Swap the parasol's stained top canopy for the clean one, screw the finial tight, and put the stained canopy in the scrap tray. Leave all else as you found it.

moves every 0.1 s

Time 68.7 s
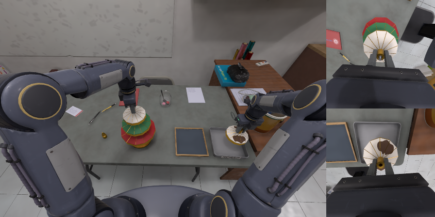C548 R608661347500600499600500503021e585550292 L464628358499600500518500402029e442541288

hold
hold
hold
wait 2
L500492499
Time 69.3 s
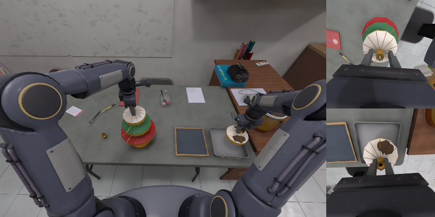C548 R608661347500600499600500503021e585550292 L464628358499600500518500402045e442541288

L499482499500500499515
L494469499
L486461499500500500500
L470471500
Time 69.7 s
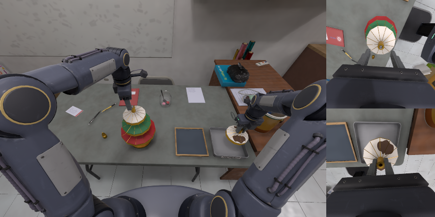C548 R608661347500600499600500503021e585550293 L460615358500600500517500402060e440540284

L455488502
R499499500 L446498503
L444501502
L447501500
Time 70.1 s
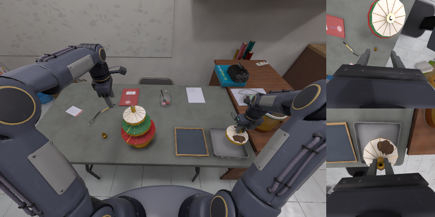C548 R608661347500600499600500503021e585550293 L437614360500600500518500402060e434540282

L447502501
L449507501
L450513501
L453522500
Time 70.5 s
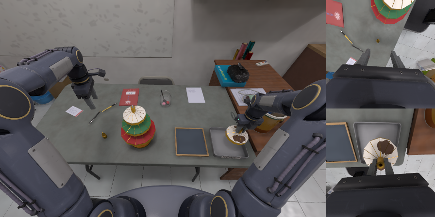C548 R608661347500600499600500503021e585550293 L415618360500600500518500402060e428542284

L459531499
L468540499
L478545499e488513515
L487550499
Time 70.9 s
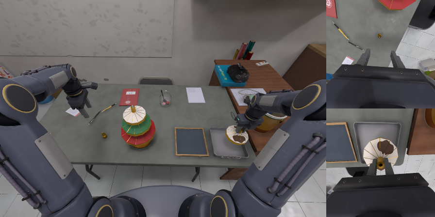C548 R608661347500600499600500503021e585550293 L403636360500600500518500402060e423547289

L494551499
L498554499
L500552499
L500553499
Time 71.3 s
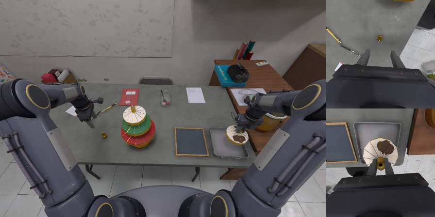C548 R608660347500600499600500503021e585550292 L402660360500600500518500402060e421554298

L500551500
L500550500
L500546500
L500535500
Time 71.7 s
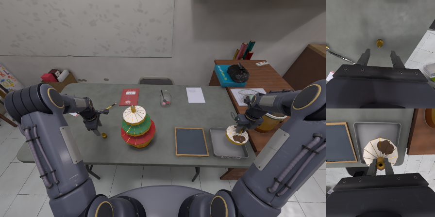C548 R608660347500600499600500503021e585550292 L402679361500600500518500402060e419564308

L500522500
L500509500
hold
hold
L500499499
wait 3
L501500499
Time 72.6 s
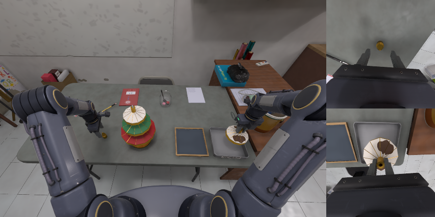C548 R608660347500600499600500503021e585550292 L402685361500600500518500402060e418568311

hold
hold
hold
L500505499500500500486
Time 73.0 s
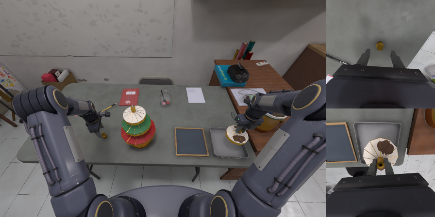C548 R608661347500600499600500503021e585550292 L403685361500600500518500402060e418568311

L501512499
L502520499
L502524500
L501523500
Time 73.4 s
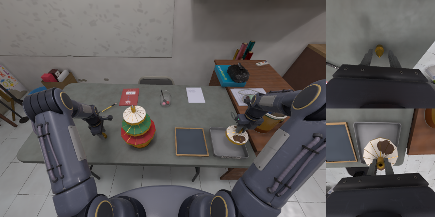C548 R608661347500600499600500503021e585550292 L403694361500600500518500402046e418573314

L500518500
L500513499
L500508499
L500504499
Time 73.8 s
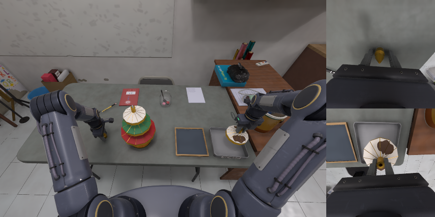C548 R608660347500600499600500503021e585550292 L403700361500600500518500402046e418578317

hold
hold
L500499499500500500477
hold
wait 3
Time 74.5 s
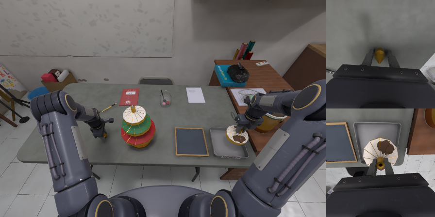C548 R608660347500600499600500503021e585550292 L403700361500600500518500402041e418578317

hold
hold
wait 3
L500492499
L500485499
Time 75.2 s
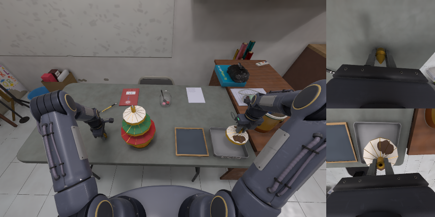C548 R608661347500600499600500503021e585550292 L403699361500600500518500402028e418577316

L500482499
L500484499
L500489499
hold
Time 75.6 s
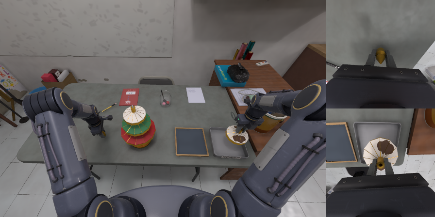C548 R608660347500600499600500503021e585550292 L403692361500600500518500402028e418573314

hold
hold
L500491500500499500500
L502481499500497500500
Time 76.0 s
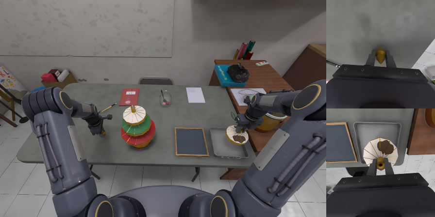C548 R608661347500600499600500503021e585550292 L404690361500600500519500402028e419572314

L504465499500494500500e504479487
L506454499500491500500
L506446500500490500500
L507446498500490500500
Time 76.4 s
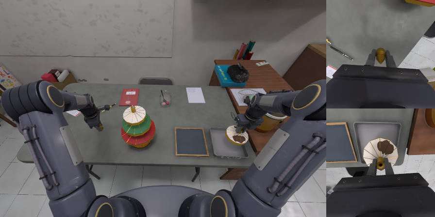C548 R608661347500600499600500503021e585550292 L406670361500600500531500405028e422561306

L507445499500490500500
L506445500499490500500
L506444500499490500500
L507446499500490500500
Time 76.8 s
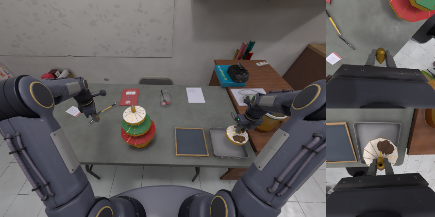C548 R608661347500600499600500503021e585550293 L409646361500600500545500411028e427550296

L508447499500489500500
L511447500500489500500
L518450499500488500500
L527454498500488500500
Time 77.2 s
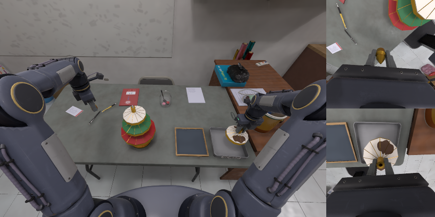C548 R608661347500600499600500503021e585550293 L414627361500600500559500419028e431544288

L537462498500487500500
L544472497499487500500
L550484497499488500500
L552493497500489499500
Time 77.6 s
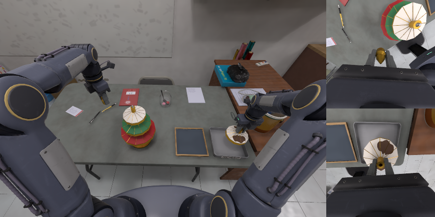C548 R608661347500600499600500503021e585550293 L432614360499600499573500431028e437540284

L556498496500489499500
L556499496500490500500e516499501
L551499496500491500500
L542499496500492500500
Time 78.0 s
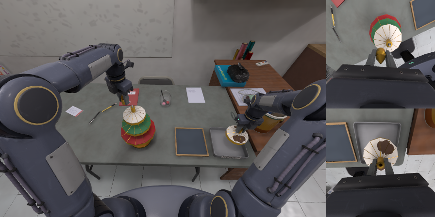C548 R608661347500600499600500503021e585550293 L458614359500600499583500444028e444539283

L528504497500495499500
L512507499
L502505499500499500500
hold
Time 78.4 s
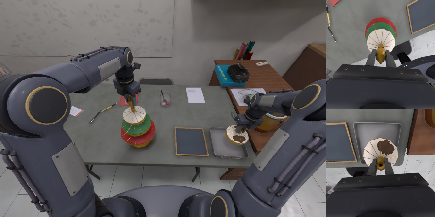C548 R608661347500600499600500503021e585550292 L463616359500600499585500448028e447539284

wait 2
L499500499
hold
L499502499
L499503499
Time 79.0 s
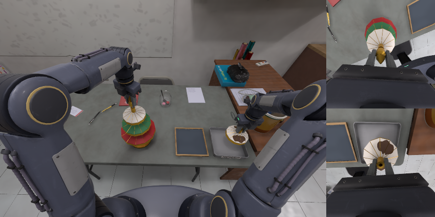C548 R608661347500600499600500503021e585550293 L463617359500600499585500447028e447539284

L499504499
L499504499
L499504498
L499504498
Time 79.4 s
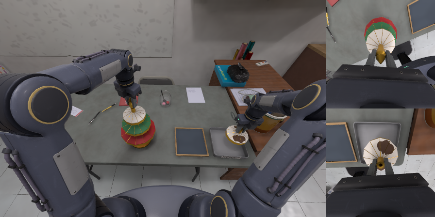C548 R608661347500600499600500503021e585550293 L463619358500600499585500447028e447539285

L499504499
L499503499
L499503499501500500500
L499505499
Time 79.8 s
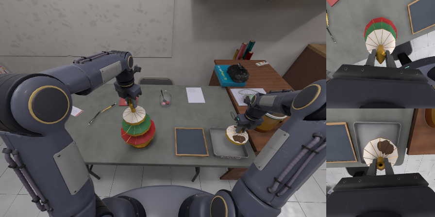C548 R608661347500600499600500503021e585550293 L463620359500600500585500447028e447539285

hold
L499499499
hold
hold
hold
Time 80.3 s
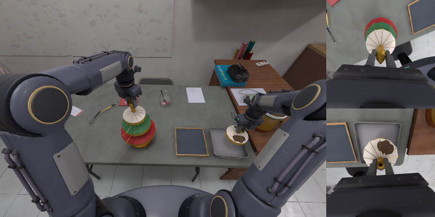C548 R608661347500600499600500503021e585550293 L463619358500600500585500447028e447539285

hold
hold
L498499499500523500500
L498500499500546500500
L498500500500555500500
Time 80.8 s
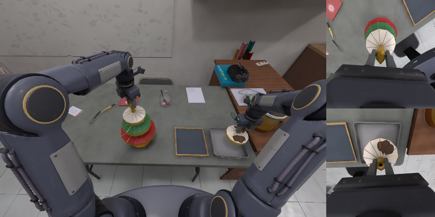C548 R608661347500600499600500503021e585550293 L463619359500600500563500422028e445540285

L498500500500555500500
L498500500500557500500
L499500500500557500500
L499500500500556500500
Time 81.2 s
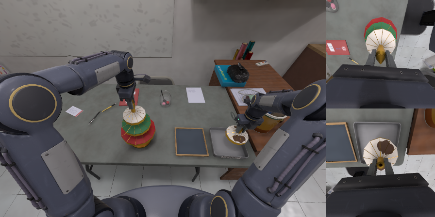C548 R608661347500600499600500503021e585550293 L464620359500600500485500401028e441541286

L499500500500557500500
L499500500500557500500
L499500500500557500500
L499500500500556500500
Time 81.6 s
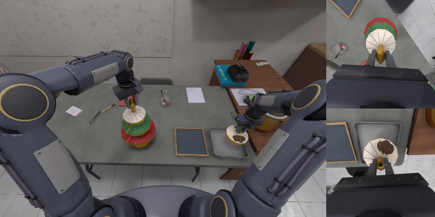C548 R608661347500600499600500503021e585550293 L464620359500600500416500445028e437542287

L499500500500556500500
L499500500500555500500
L499500500500555500500
L499500500500557500500
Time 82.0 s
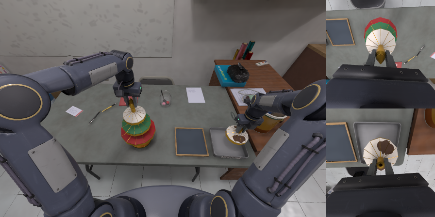C548 R608661347500600499600500503021e585550293 L464620359500600500403500524028e433543289

L499500500500557500500
L499500500500556500500
L499500499500557500500
L499500499500556500500
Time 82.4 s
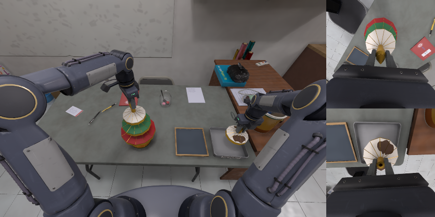C548 R608661347500600499600500503021e585550293 L464620358500600500453500589028e429545290

L499500500500557500500
L499500500500556500500
L499500499500555499500e488508506
L499500499500556499500
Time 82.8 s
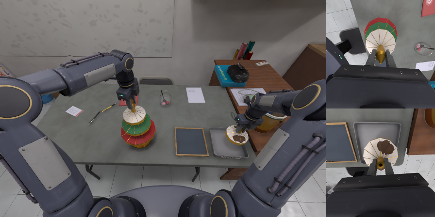C548 R608661347500600499600500503021e585550293 L464620358500600499536500593028e425548292

L498500499500556500500
L498500499501556500500
L498500499500555500500
L499500499500556500500
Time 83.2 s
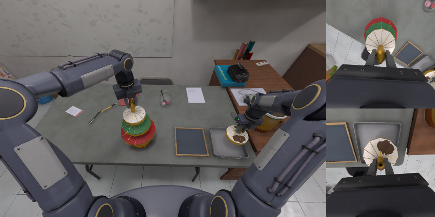C548 R608661347500600499600500503021e585550293 L463620358500600499593500536028e421550293

L499500499500552500514
L498500499500533500509
hold
L499500499500502500500
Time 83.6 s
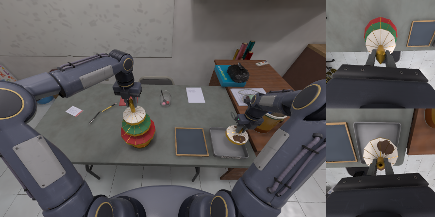C548 R608661347500600499600500503021e585550293 L463620358500600500599500487028e419552295

hold
hold
L500499499500496500500
L500499499500476500500
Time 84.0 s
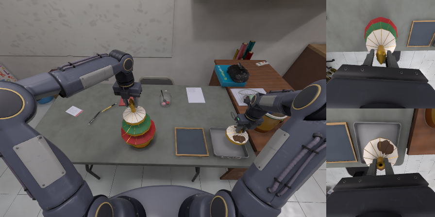C548 R608661347500600499600500503021e585550292 L463620358500600499599500487037e419552295

L499499499501456500500
L499499499501446500500
L500499499500445500500
L500500499500444500500
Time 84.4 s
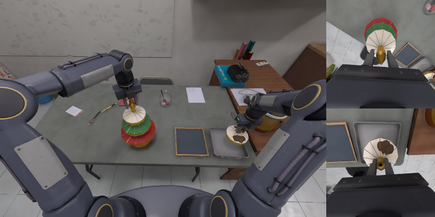C548 R608661347500600499600500503021e585550293 L463620358500600500582500558037e423549293

L500500499500444500500
L499499498500444500500
L499499498500444500500
L500499499500444500500
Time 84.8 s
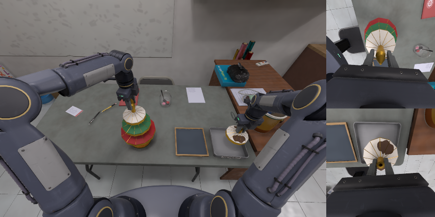C548 R608661347500600499600500503021e585550293 L464620358500600500512500599037e426546291

L500499499500443500500
L500499499500443500500
L499499499500444500500
L499499499500444500500
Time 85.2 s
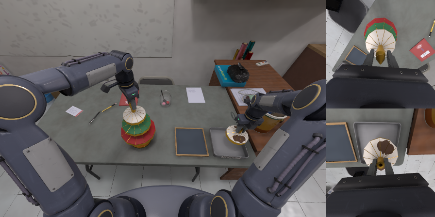C548 R608661347500600499600500503021e585550293 L464620358500600500434500575037e430544289

L499499499500443500500
L499499499500444500500e506498499
L500499499500444500500
L499500499500443500500
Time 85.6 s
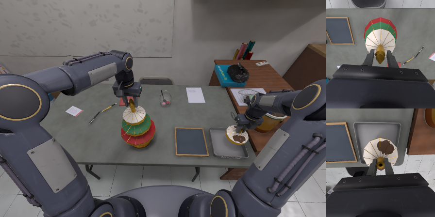C548 R608661347500600499600500503021e585550293 L464620359500600500400500501037e434543288

L499500499500444500500
L499500499500444500500
L500499499500444500500
L499499499500444500500
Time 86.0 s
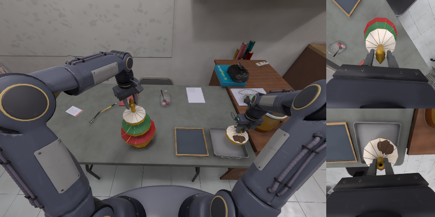C548 R608661347500600499600500503021e585550293 L464620359500600500432500427037e438542287

L499500499500443500500
L500500499500445500500
L500499499500444500500
L499499499500445500500
